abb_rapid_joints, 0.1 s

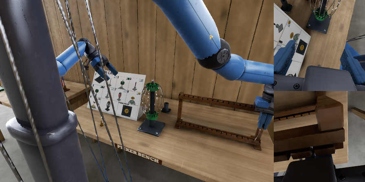R joints 56 33 45 0 -78 -52, 380 -656 897, 0 0 -100, -6 -100 0, 5. L joints 4 -14 124 44 -104 -75, 353 83 1057, 6 -67 -74, -100 -9 0, 94. Torso joints 841. Base. Camera -331 -381 1309, 84 38 -40, 40 -92 -3
T_ROB_R: MoveAbsJ [55.8,33.3,44.8,0.2,-78.2,-52.3], vmax, fine, tool0;
T_ROB_R: g_MoveTo 5.5;
T_ROB_L: MoveAbsJ [3.6,-13.7,124.5,43.8,-104.3,-74.6], vmax, fine, tool0;
T_ROB_L: g_MoveTo 94.0;
Set_torso [841.2];
Set_base [0.0,0.0,0.0];

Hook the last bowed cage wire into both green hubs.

T_ROB_R: MoveAbsJ [55.9,32.8,47.0,0.2,-79.9,-52.4], vmax, fine, tool0;
T_ROB_R: g_MoveTo 0.2;
